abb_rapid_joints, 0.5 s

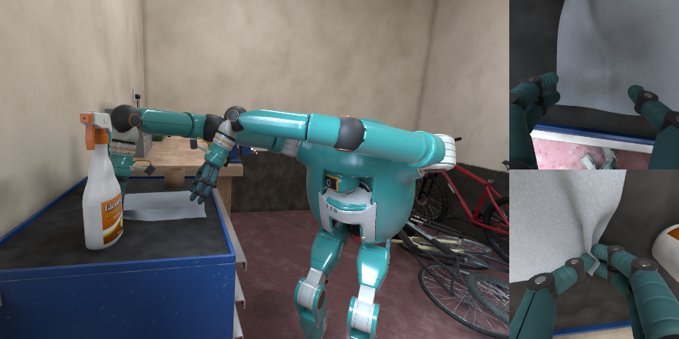R joints 118 65 -79 40 95 -86 -45, 704 -436 19, 16 -1 -99, 68 73 10, 0, tips 0 -8 146, 12 5 147, -12 5 147. L joints 140 -4 -76 41 -96 71 -52, 534 -321 55, 37 -30 -88, -64 -77 -1, 79, tips 0 48 146, 12 -48 147, -12 -48 147. Torso joints 317. Camera 1120 220 289, -84 -50 -20, -52 85 5
T_ROB_R: MoveAbsJ [118.4,65.3,-78.5,39.7,95.4,-85.5,-45.3], vmax, fine, tool0;
T_ROB_R: g_MoveTo 0.0;
T_ROB_R: Set_thumb [0.0,-8.0,145.7];
T_ROB_R: Set_index [11.5,4.8,146.8];
T_ROB_R: Set_middle [-11.5,4.7,147.0];
T_ROB_L: MoveAbsJ [139.9,-4.1,-76.4,41.3,-96.4,70.7,-52.0], vmax, fine, tool0;
T_ROB_L: g_MoveTo 79.2;
T_ROB_L: Set_thumb [0.0,48.4,145.9];
T_ROB_L: Set_index [11.5,-48.0,146.9];
T_ROB_L: Set_middle [-11.5,-47.8,146.6];
Set_torso [317.2];

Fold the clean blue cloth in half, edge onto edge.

T_ROB_R: MoveAbsJ [118.1,65.1,-78.6,39.4,95.4,-85.3,-45.4], vmax, fine, tool0;
T_ROB_R: Set_thumb [0.0,1.8,141.7];
T_ROB_R: Set_index [11.5,-4.0,143.1];
T_ROB_R: Set_middle [-11.5,-3.2,143.7];
T_ROB_L: MoveAbsJ [137.3,-6.4,-76.0,35.7,-94.8,70.2,-56.2], vmax, fine, tool0;
T_ROB_L: g_MoveTo 80.0;
T_ROB_L: Set_thumb [0.0,49.0,146.0];
T_ROB_L: Set_index [11.5,-48.4,146.9];
T_ROB_L: Set_middle [-11.5,-47.8,146.8];
